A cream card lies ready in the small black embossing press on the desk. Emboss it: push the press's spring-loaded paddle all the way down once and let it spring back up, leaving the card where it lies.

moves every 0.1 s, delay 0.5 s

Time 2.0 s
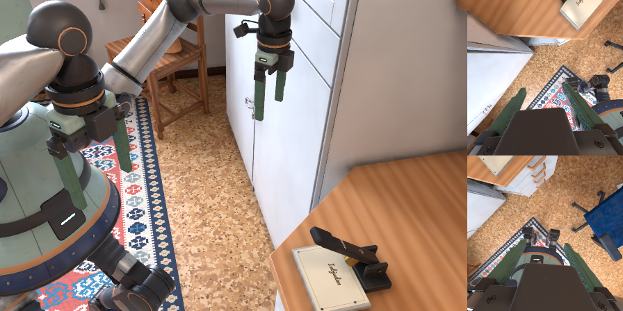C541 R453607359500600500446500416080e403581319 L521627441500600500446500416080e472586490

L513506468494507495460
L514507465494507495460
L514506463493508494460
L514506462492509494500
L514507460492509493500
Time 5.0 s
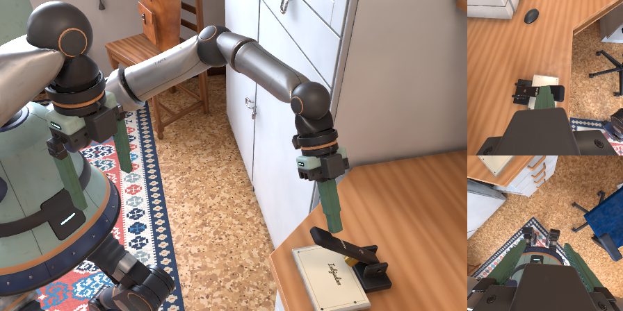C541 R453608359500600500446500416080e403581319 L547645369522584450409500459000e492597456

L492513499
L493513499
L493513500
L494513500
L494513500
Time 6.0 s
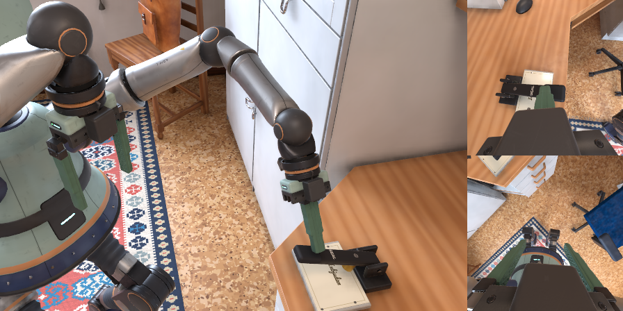C541 R453608359500600500446500416080e403581319 L541659368522584450409500459000e492599459

L498507499
L498505499
L499503499
hold
hold
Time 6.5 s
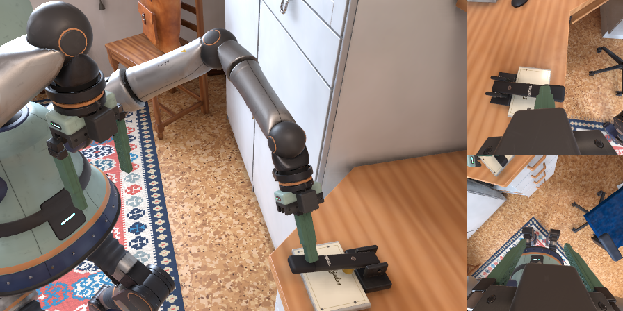C541 R453608359500600500446500416080e403581319 L538665367522584450409500459000e493600458

hold
L499501499
L499503499
L499504499
L499505499
L499505500
L499505500
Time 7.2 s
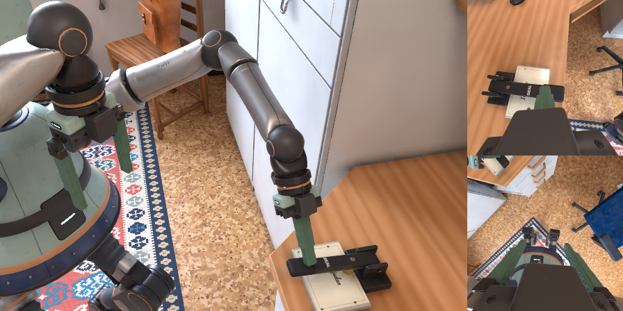C541 R453608359500600500446500416080e403581319 L538667367522584450409500459000e493600458

L499504501
L499504501
L500504501
L500504501
L500504500
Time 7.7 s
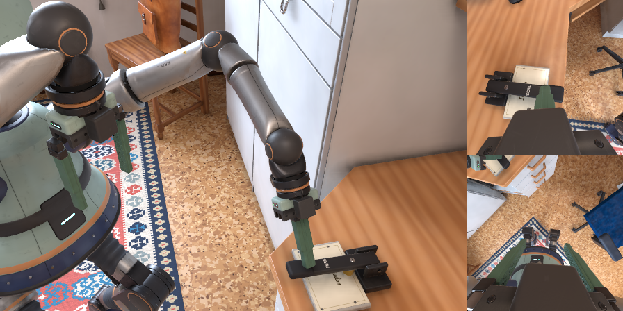C541 R453608359500600500446500416080e403581319 L537669367522584450409500459000e493601458

hold
L500504499
hold
L501505499
L500506499
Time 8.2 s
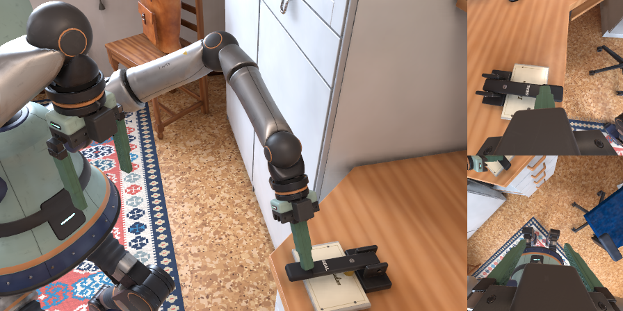C541 R453608359500600500446500416080e403581319 L537670367522584450409500459000e494601458

hold
L500507499
L500508500
L500509500
L500510500
L500511500
L501501500
hold
L501501500500500500500
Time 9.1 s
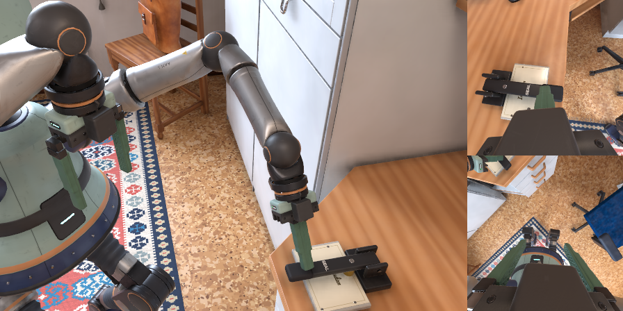C541 R453608359500600500446500416080e403581319 L537671367522583450409500459000e494601458

hold
hold
hold
L500497500
L500492500
L501486500
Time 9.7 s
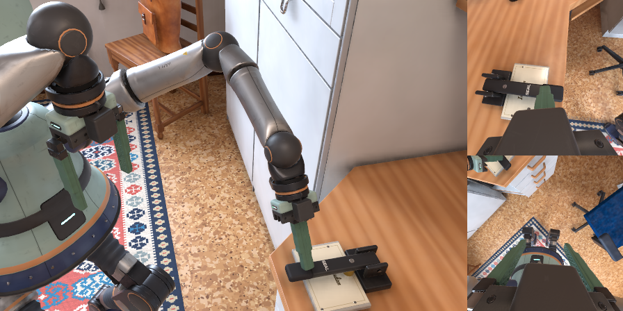C541 R453608359500600500446500416080e403581319 L537671367522584450409499459000e494601458

L503483500
L506481501
L508479501
L510479502
L510481502
L511481501
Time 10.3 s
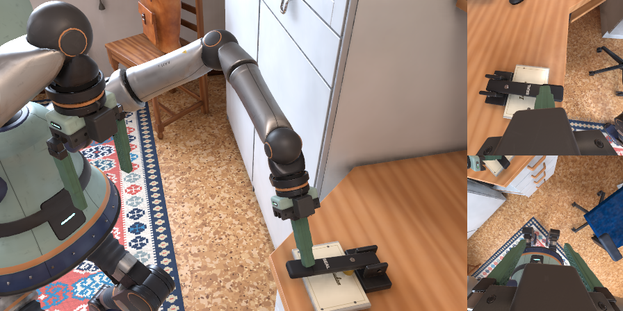C541 R453608359500600500446500416080e403581319 L537668367522584450409500459000e493600459

L511481501
L511483501
L511486502500500500500
L507485502
L501482502
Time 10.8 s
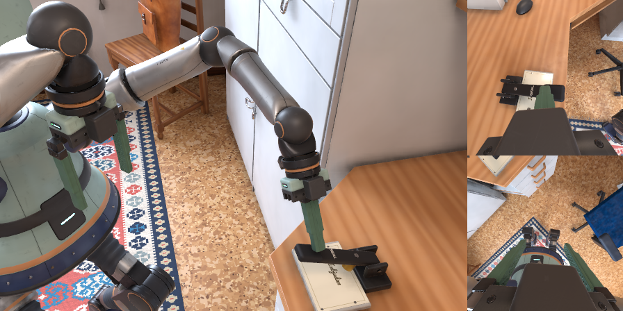C541 R453608359500600500446500416080e403581319 L541656368522584450409499459000e492599459

L498480503
L498481506
L499484509
L498486510
L498492506
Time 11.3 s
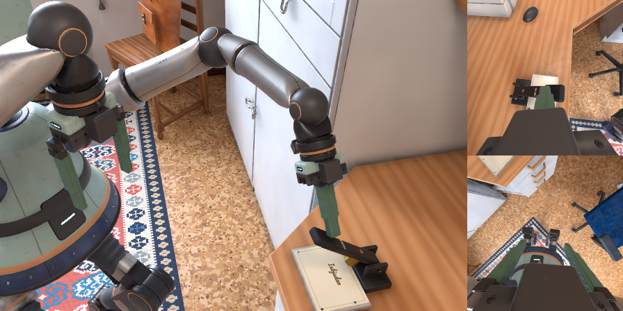C541 R453608359500600500446500416080e403581319 L547648369522584450409499459000e492598457

hold
hold
L495496507500500500540
L491492515500500500540
L490489522500500500540
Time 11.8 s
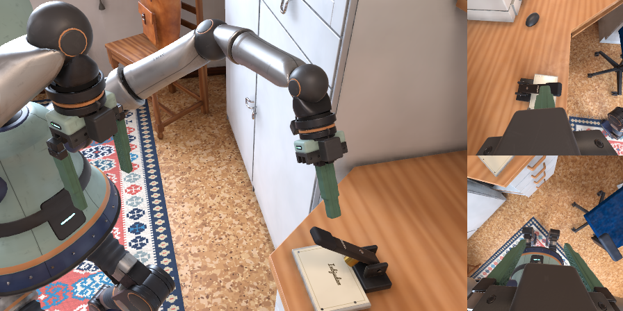C541 R453608359500600500446500416080e403581319 L546638372522584450409500459000e490595459

L490489525501500500540
L489487527501500500540
L487485527500500500540
L488485528500500501540
L489486527500500501532
